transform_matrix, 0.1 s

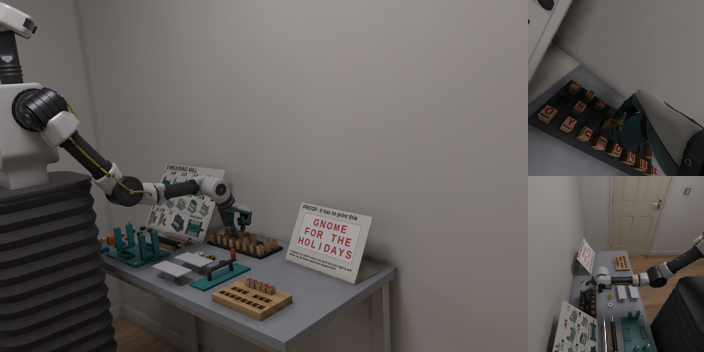R 603 -259 57, 0 1 -100, 100 4 0, 5, tips 15 32 124, 16 59 125, 6 44 69, -10 40 61, -21 39 55. Base. Camera -437 -1559 595, 66 72 -20, 72 -68 -8
matrix: -0.042 0.999 0.003 0.603 0.999 0.042 0.006 -0.259 0.005 0.003 -1.000 0.057; gripper: 0.005; thumb: 0.015 0.032 0.124; index: 0.016 0.059 0.125; middle: 0.006 0.044 0.069; ring: -0.010 0.040 0.061; little: -0.021 0.039 0.055
base: 0.000 0.000 0.000

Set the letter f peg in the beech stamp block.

matrix: -0.007 1.000 -0.004 0.598 1.000 0.007 0.000 -0.268 0.000 -0.004 -1.000 0.083; gripper: 0.000; thumb: 0.017 0.048 0.119; index: 0.018 0.043 0.119; middle: 0.006 0.044 0.066; ring: -0.010 0.040 0.059; little: -0.021 0.039 0.054
